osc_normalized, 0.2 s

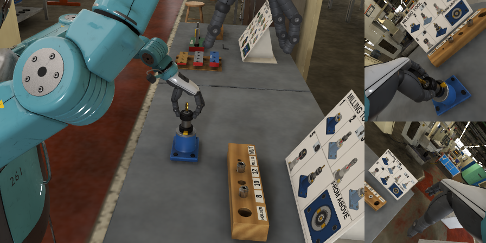R 563 -104 529, 0 0 -100, 100 0 0, 96, tips 15 -12 123, 21 106 124, 4 106 125. L 498 412 141, 0 0 -100, -100 4 0, 35, tips 15 -22 124, 21 -73 125, 4 -72 125. Base. Camera 450 -661 691, 3 88 -48, 100 -2 3

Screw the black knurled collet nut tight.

[0.000, 0.000, 0.000, 0.000, 0.000, 0.000, -1.00, 0.000, 0.000, 0.000, 0.000, 0.000, 0.000, 0.000, 0.000, 0.000, -0.001, 0.000, 0.006, 0.000, -0.002, -0.221, 0.59, 0.000, 0.000, 0.000, 0.000, 0.000, 0.000, 0.000, 0.000, 0.000, 0.000, 0.000, 0.000]
